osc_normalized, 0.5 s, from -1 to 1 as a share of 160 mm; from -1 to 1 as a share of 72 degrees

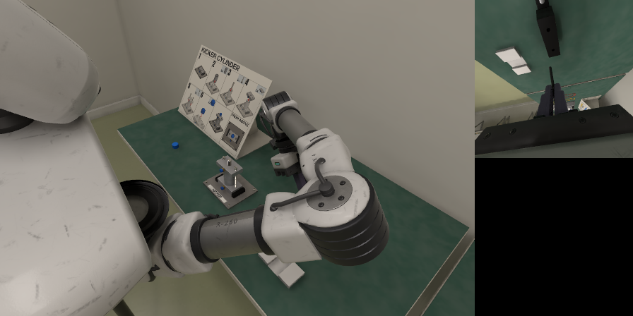R 633 -47 153, 5 -59 -81, 100 8 0, 5. Base. Camera 231 -327 669, 42 62 -66, 83 -55 1

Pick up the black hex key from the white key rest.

[0.070, 0.043, -0.170, -0.104, -0.011, 0.003, 0.99, 0.000, 0.000, 0.000]
